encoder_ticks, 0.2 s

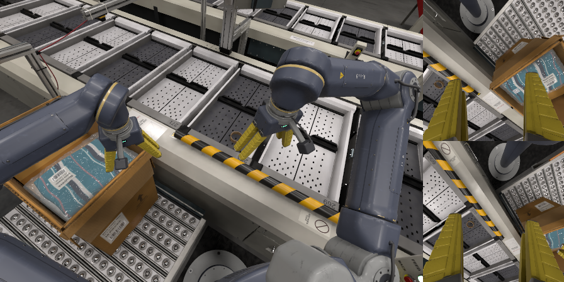R joints 122 31 -74 117 -97 130 -137, 367 -108 566, 2 0 -100, -9 100 0, 110. L joints 122 49 -93 115 -106 125 -150, 464 251 487, 0 0 -100, -11 99 0, 110. Camera 124 141 1004, 55 -22 -81, -28 -96 7
3440,2401,1205,3384,943,3525,492,110,3430,2605,994,3351,843,3469,341,110

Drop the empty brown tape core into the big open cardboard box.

3412,2431,1163,3397,889,3498,483,110,3430,2604,994,3351,843,3469,341,110
